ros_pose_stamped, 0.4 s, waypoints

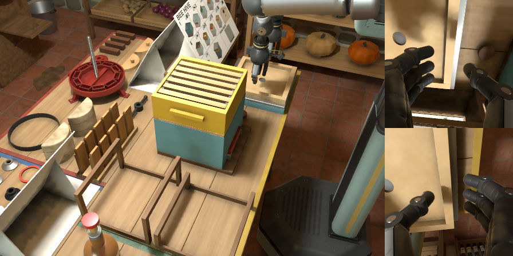R 372 -366 115, -2 -6 -100, -9 -99 6, 41, tips 0 -30 145, 23 29 146, 0 29 147, -23 29 147. L 398 -121 153, -1 -6 -100, 9 99 -6, 42, tips 0 30 145, 23 -29 146, 0 -29 146, -23 -29 147. Base. Camera 285 1189 1084, 21 -69 -69, -96 -28 -1
right_pose: {position: {x: 0.3722, y: -0.3657, z: 0.1152}, orientation: {x: 0.999, y: -0.044, z: -0.007, w: 0.029}}
right_gripper: {position: 0.0414}
right_thumb: {thumb_x: 0.0000, thumb_y: -0.0305, thumb_z: 0.1447}
right_index: {index_x: 0.0230, index_y: 0.0287, index_z: 0.1462}
right_middle: {middle_x: 0.0000, middle_y: 0.0286, middle_z: 0.1467}
right_ring: {ring_x: -0.0230, ring_y: 0.0290, ring_z: 0.1466}
left_pose: {position: {x: 0.3985, y: -0.1206, z: 0.1531}, orientation: {x: -0.046, y: -0.999, z: 0.028, w: 0.002}}
left_gripper: {position: 0.0416}
left_thumb: {thumb_x: 0.0000, thumb_y: 0.0303, thumb_z: 0.1449}
left_index: {index_x: 0.0230, index_y: -0.0291, index_z: 0.1464}
left_middle: {middle_x: 0.0000, middle_y: -0.0290, middle_z: 0.1464}
left_ring: {ring_x: -0.0230, ring_y: -0.0289, ring_z: 0.1465}
base: {forward: 0.0000, left: 0.0000, turn_left: 0.000}

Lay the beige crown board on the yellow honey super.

right_pose: {position: {x: 0.3722, y: -0.3654, z: 0.1153}, orientation: {x: 0.998, y: -0.048, z: -0.009, w: 0.036}}
right_gripper: {position: 0.0419}
right_thumb: {thumb_x: 0.0000, thumb_y: -0.0308, thumb_z: 0.1446}
right_index: {index_x: 0.0230, index_y: 0.0282, index_z: 0.1462}
right_middle: {middle_x: 0.0000, middle_y: 0.0284, middle_z: 0.1463}
right_ring: {ring_x: -0.0230, ring_y: 0.0287, ring_z: 0.1465}
left_pose: {position: {x: 0.3965, y: -0.1212, z: 0.1091}, orientation: {x: -0.047, y: -0.998, z: 0.031, w: -0.002}}
left_thumb: {thumb_x: 0.0000, thumb_y: 0.0308, thumb_z: 0.1453}
left_index: {index_x: 0.0230, index_y: -0.0293, index_z: 0.1464}
left_middle: {middle_x: 0.0000, middle_y: -0.0293, middle_z: 0.1464}
left_ring: {ring_x: -0.0230, ring_y: -0.0294, ring_z: 0.1466}
base: {forward: -0.0001, left: -0.0004, turn_left: 0.000}
